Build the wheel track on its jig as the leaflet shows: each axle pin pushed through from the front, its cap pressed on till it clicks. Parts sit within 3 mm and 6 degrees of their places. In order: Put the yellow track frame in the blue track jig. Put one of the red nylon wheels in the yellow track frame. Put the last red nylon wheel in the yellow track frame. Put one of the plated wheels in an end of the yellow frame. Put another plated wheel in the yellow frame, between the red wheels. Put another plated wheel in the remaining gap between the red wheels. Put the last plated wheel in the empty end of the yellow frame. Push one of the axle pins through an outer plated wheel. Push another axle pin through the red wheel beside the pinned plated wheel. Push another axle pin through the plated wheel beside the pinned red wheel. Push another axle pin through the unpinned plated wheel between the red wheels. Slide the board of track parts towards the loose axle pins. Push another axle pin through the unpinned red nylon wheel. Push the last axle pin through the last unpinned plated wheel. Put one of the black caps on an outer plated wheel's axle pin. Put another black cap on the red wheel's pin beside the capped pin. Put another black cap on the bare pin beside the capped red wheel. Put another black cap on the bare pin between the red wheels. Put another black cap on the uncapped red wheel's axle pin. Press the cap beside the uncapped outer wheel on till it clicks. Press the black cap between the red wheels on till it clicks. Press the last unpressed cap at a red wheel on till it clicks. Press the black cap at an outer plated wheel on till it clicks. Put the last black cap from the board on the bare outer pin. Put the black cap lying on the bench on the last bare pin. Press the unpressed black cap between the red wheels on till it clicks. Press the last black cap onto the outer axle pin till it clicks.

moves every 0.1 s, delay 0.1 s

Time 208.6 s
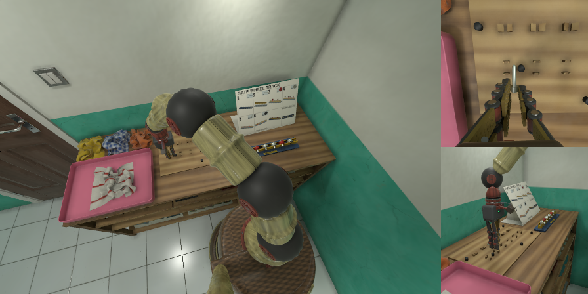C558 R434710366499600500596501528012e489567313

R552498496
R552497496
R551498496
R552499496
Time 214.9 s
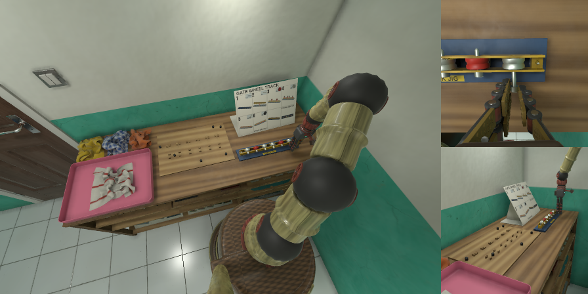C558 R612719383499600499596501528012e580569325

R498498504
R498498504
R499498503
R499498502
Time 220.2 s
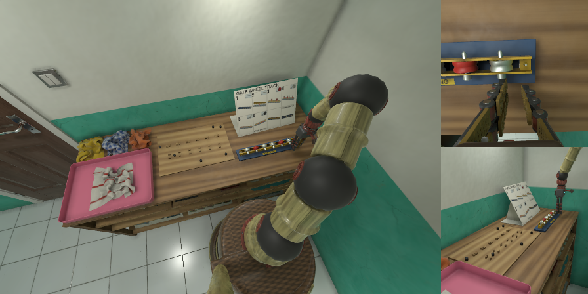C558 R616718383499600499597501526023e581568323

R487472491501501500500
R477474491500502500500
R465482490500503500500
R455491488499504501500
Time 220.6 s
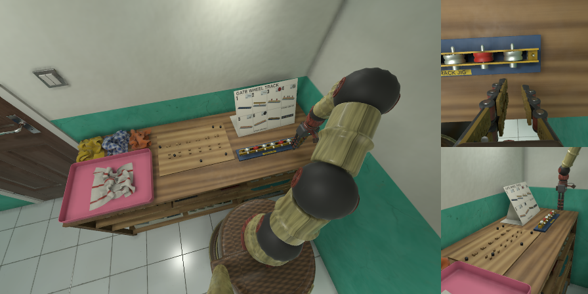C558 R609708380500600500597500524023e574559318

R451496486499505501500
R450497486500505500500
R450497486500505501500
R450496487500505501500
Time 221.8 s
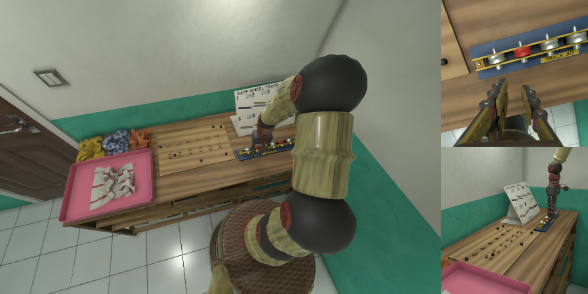C558 R546705365501600501600499503023e543547305

R470499496511496502500
R474500498513494502500
R476500499514493502500
R477500499514493502500
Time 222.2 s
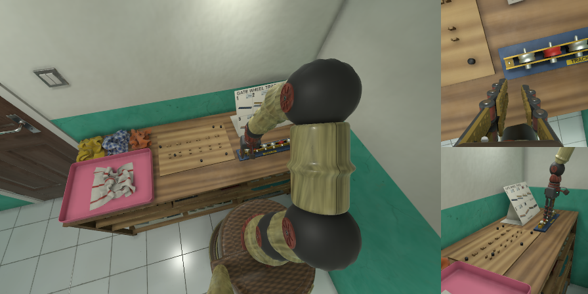C558 R533705364498598517600500509023e538546299

R478499499513493503500
R480499499512494503500
R483499499511495502500
R484498499510496502500
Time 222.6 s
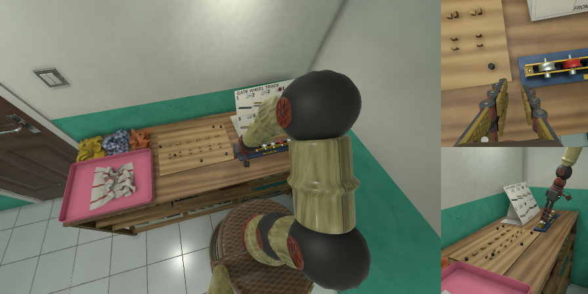C558 R524706363494593535598500518023e537548291

R484498500509496503500
R485499501508496503500
R487500502508497502500
R491501504508498502500
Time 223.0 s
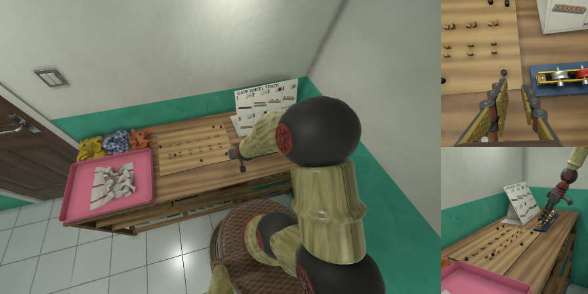C558 R517706364489588547597500523023e536552286

R494502505508498502500
R493503507510498503500
R492505510513498504500
R492506512514498504500
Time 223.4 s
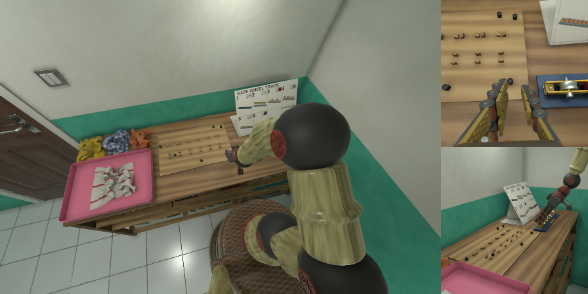C558 R514708367485580558597500526023e535557289

R493506512514499504500
R494507511513499504500
R496508508510499503500
R498511506508500502500
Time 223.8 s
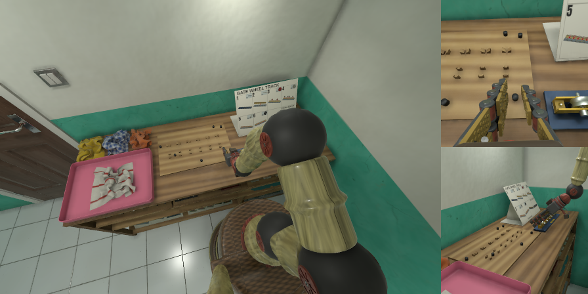C558 R510711373480567572596500528023e533566294

R499515503505500502500
R500517501
R501515500
R502512498
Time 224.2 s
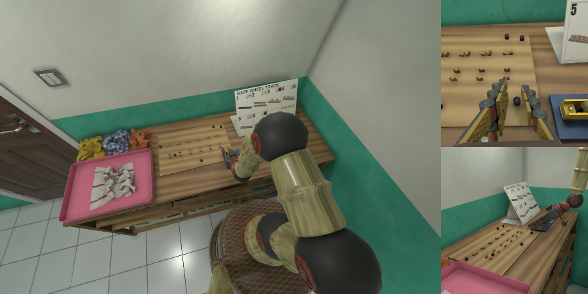C558 R509718374478562576596500528023e531574300

R501507498
R501503498
R501500500
hold
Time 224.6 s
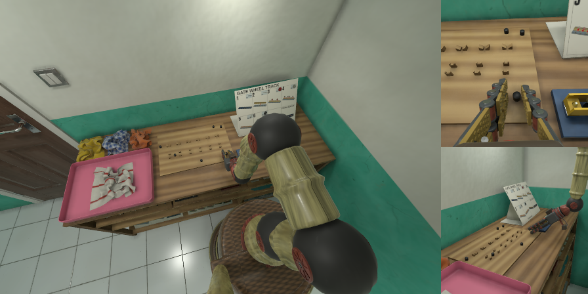C558 R509721374478562576596500528023e530576302

hold
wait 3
R502498500
hold
hold
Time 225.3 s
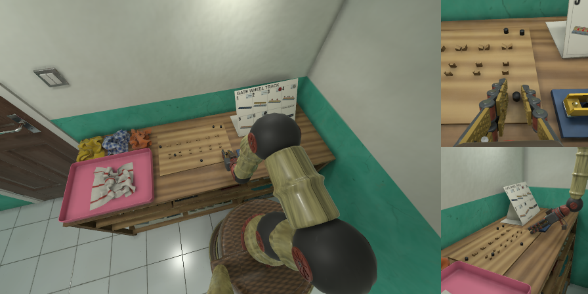C558 R510721374478562575596500528023e531576302

R502499499
hold
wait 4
R501499501
R501500502
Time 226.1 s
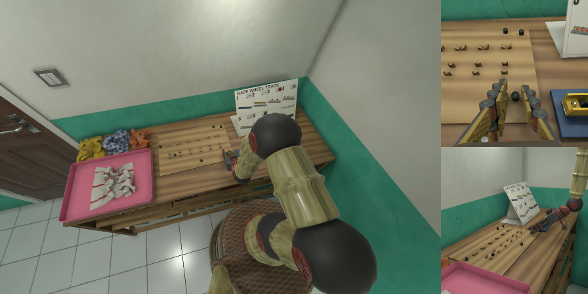C558 R510721374478562575596500528023e531576302

R502501501
R502501499
R501500499
hold
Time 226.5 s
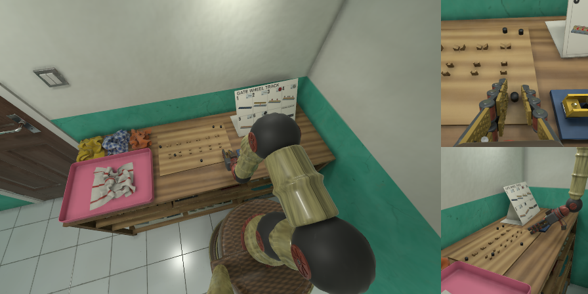C558 R510722375478562575596500528023e531577303

R501500499
hold
hold
R501500499
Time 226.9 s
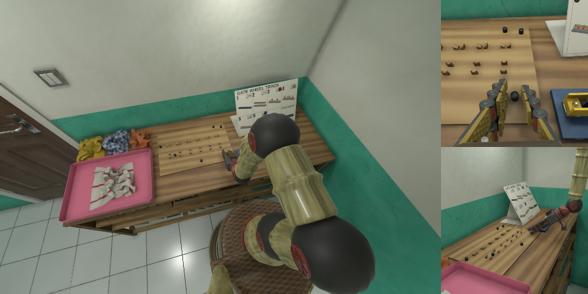C558 R510723375478562576596500528023e531577303

hold
R501499499
hold
hold
hold
hold
hold
R501499500500500500488
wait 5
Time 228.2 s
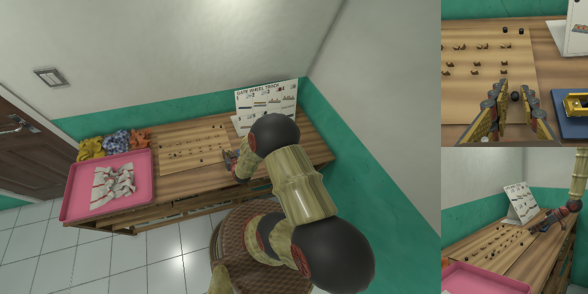C558 R510723375478562575596500528015e531577303

hold
hold
R501498499500500500496
R501498499500500500505
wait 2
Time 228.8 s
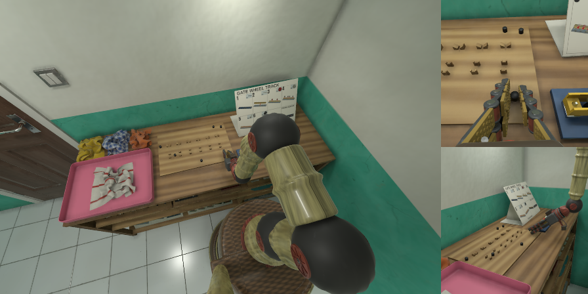C558 R510723375478562575596500528014e531577303

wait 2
R501497500
R501495500
R501493499
R501492499
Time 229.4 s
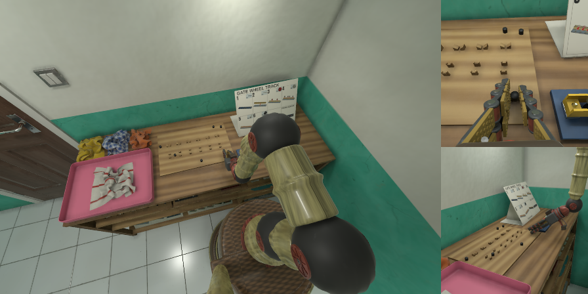C558 R510722375478562575596500528014e531576302

R501491499
R501491500
R501491500
R501492499
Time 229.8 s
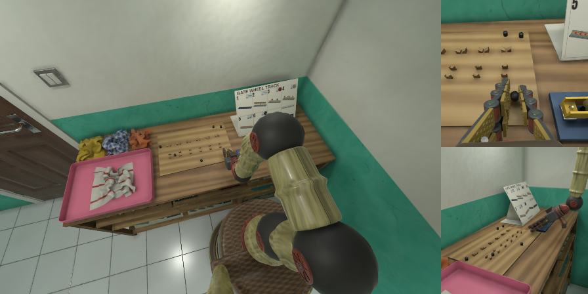C558 R510719375478562575596500528014e531573300

hold
hold
hold
R502494500499500499500
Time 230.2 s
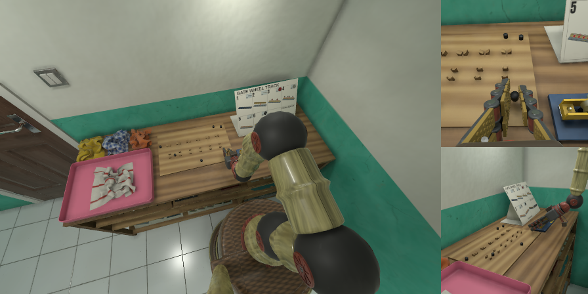C558 R510717375478562575596500528014e532573300

R502489500498500499500
R503484500496501499500
R503481501494501498500
R503480502492501498500
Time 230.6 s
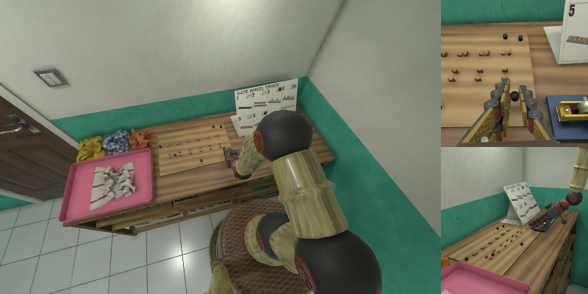C558 R511713375480566573596500527014e533566295

R504482502490501497500
R505487502488501497500
R505491503486501497500
R505494503485501496500
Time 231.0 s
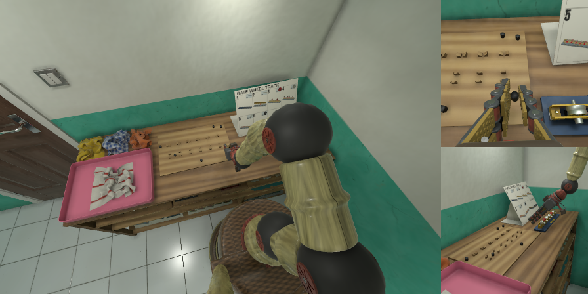C558 R512707376484577562597500526014e534557292

R504493503485501496500
R505493502485501496500
R506493502485501496500
R506493503484501496500
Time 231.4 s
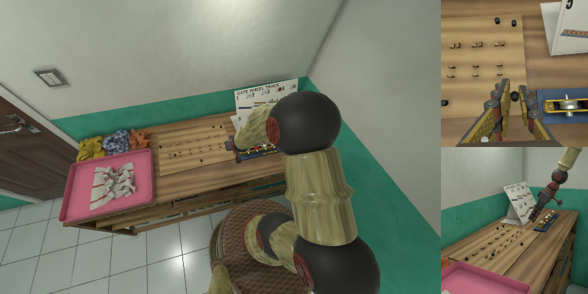C558 R514704377489590543597500525014e534553294

R505493503484502497500
R505493503484502497500
R506493502485501497500
R506493503485501497500
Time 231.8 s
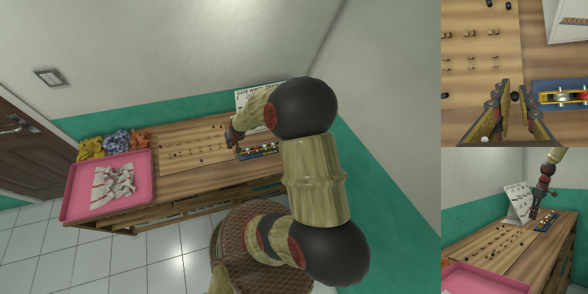C558 R516702378495598521597500522014e533552301

R507494503485501496500
R510497506485500496500
R514500509485499496500
R516503511485499497500
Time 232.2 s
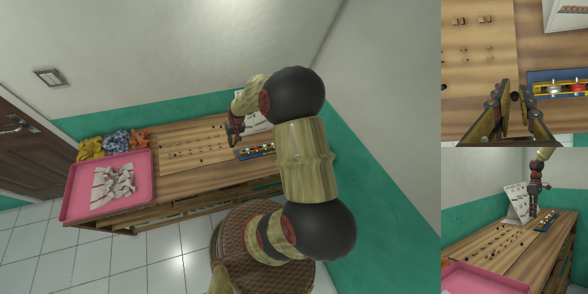C558 R519700380500600498598500522014e533555313

R517504511485500496500
R518504510485500496500
R518503511485499496500
R518503511485498496500
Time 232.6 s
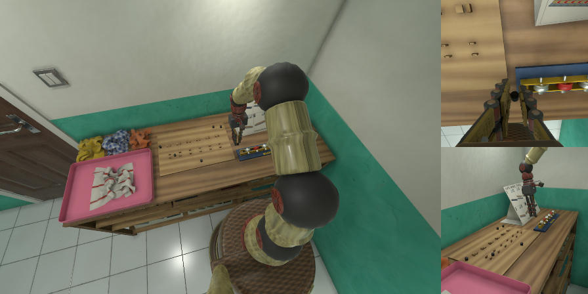C558 R526702385505597475597501523014e534565328

R517503511485499496500
R517503510485499496500
R516504510486499496500
R514507508488499497500
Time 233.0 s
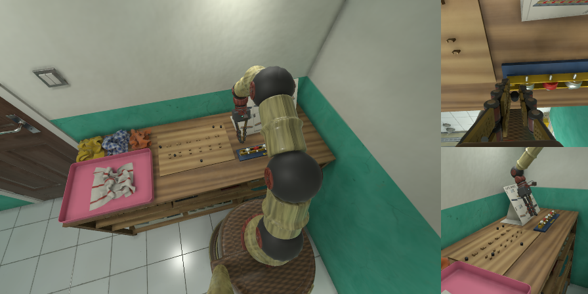C558 R534704389511588453597501524014e535578342

R512510506491499498500
R508515504494499498500
R505520501497500499500
R502521500498500499500
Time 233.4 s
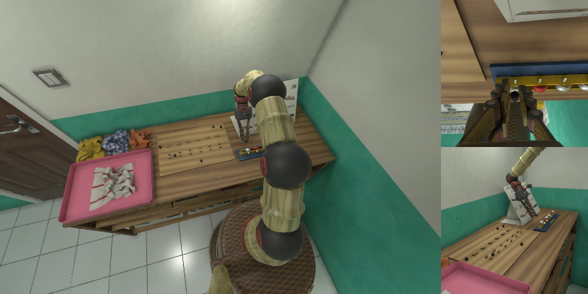C558 R538709392514580442597501525014e535589350

R502519499
R501515499
R501512498
R500507498
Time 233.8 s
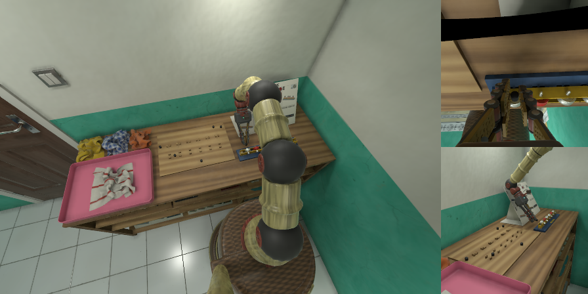C558 R539718392514579441597501525014e535595352

R500504498
hold
hold
hold
